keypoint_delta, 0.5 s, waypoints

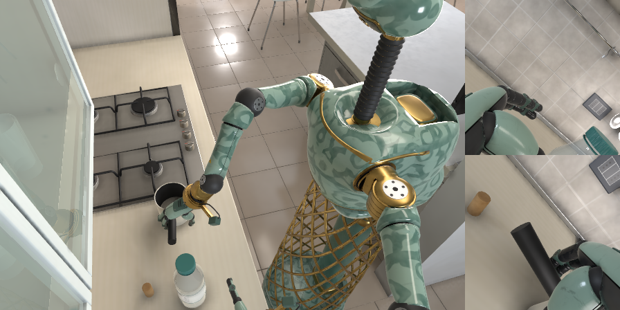R -145 815 467, -1 100 7, -99 0 -12, 48, tips 13 9 105, 18 70 106, 3 70 105. L -41 743 246, -68 0 74, 74 -4 67, 81, tips 13 11 103, 18 -89 104, 3 -90 106. Camera 910, 0 75 66, 100 0 0

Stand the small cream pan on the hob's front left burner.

R556519466447458629449458587t500500500i500500499m500499500 L500499500500502500500502500t500500500i500500500m500500500
